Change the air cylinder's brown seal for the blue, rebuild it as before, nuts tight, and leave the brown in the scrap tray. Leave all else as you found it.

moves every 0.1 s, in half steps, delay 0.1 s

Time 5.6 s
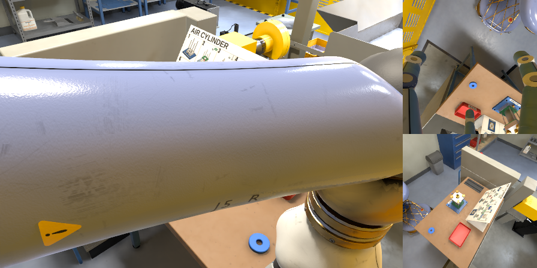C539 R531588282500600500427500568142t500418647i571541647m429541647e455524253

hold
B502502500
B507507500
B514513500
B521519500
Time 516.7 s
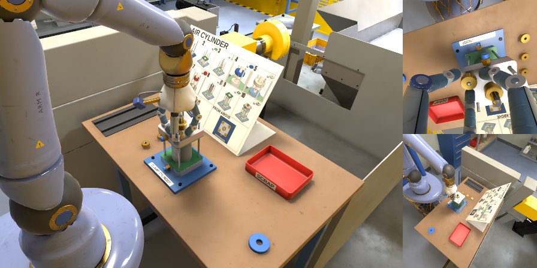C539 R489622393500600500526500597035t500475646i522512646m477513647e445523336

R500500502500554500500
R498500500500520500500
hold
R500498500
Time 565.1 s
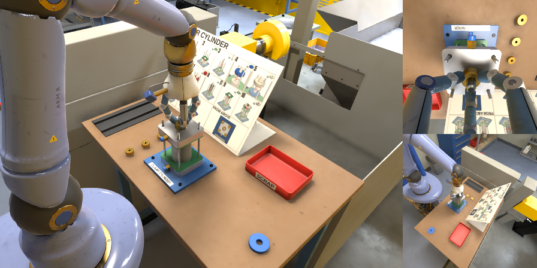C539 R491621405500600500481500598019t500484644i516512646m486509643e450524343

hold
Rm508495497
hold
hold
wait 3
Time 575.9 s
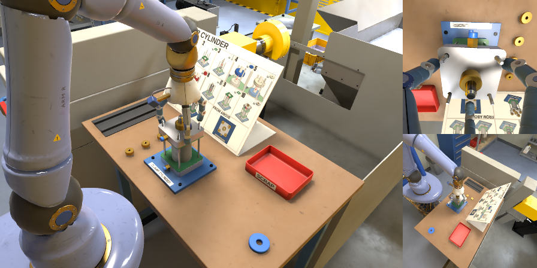C539 R492625406501600500479500598100t500443647i552532646m452528647e452525345

Rt500506500
Rt500503500i494494500m499500500
Rt500504500i497494500
Rt500501500m495503500
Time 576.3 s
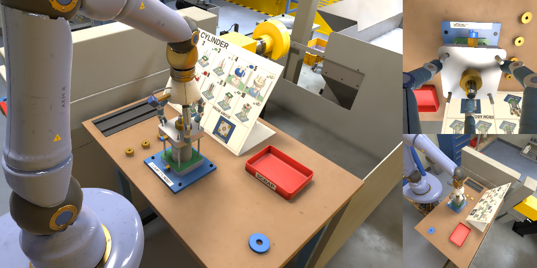C539 R492625406501600500478500598093t500444647i549533647m458524647e452525345

Ri497494500
Rt500505500m499501500
Rt500505500i497495500
hold
hold
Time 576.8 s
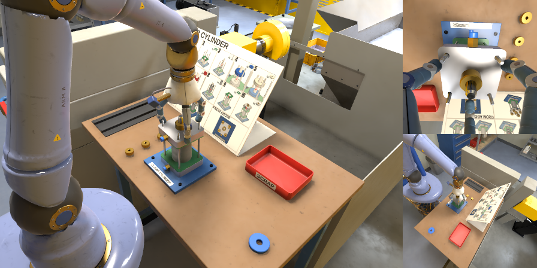C539 R492625406500600500479500598096t500444647i551532646m455526647e452525345

Rt500499500i498496501m497502500
Rt500503500i497496501m499500500
R500500500500500500500t500504500
hold
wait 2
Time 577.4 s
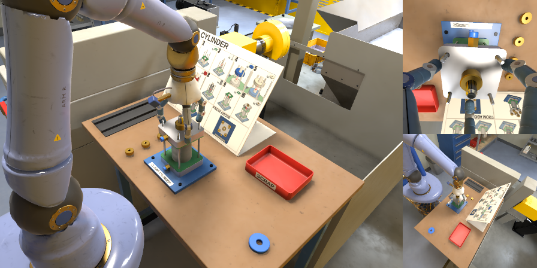C539 R492625406500600500478500598099t500443647i552532646m453527647e452525346

Rt500500501m498502500
R500500500500500500500
hold
Rt500505499m502499500
Rt500502499m499500500
Rt500504500m501499500
Rt500498501i501498501m496502501
Rt500491500i506501500m490506500
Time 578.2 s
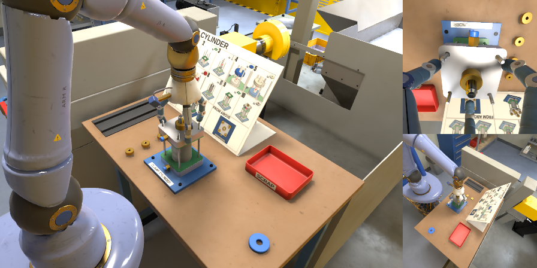C539 R492625406500600500478500598101t500442647i552533647m452528647e452525346

Rt500488500i508502500m488507500
Ri506502500
Rm495503499
hold
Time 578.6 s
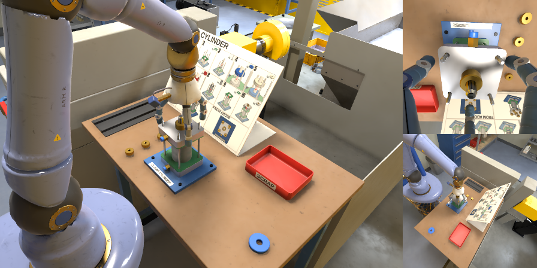C539 R492625406500600500478500598122t500431647i560535647m440534647e452525346

hold
hold
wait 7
R491504493500504500500
R483510488500508500500
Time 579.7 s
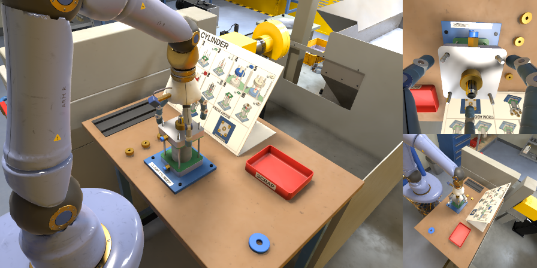C539 R491626406500600500479500598123t500430647i560535647m439535646e452525345

R483512488498506500500
R489510493498504500500
R492506495
R494502495500502500500
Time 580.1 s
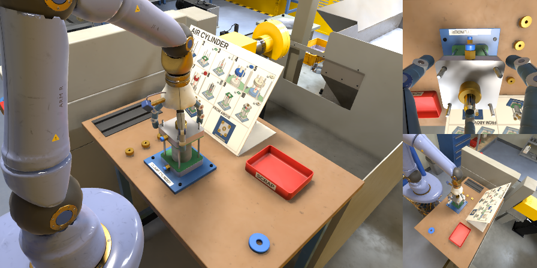C539 R489628404500600499483501599123t500430647i560535647m439535646e451525344

hold
hold
hold
R500500500t500512500i490494500m515492501
hold
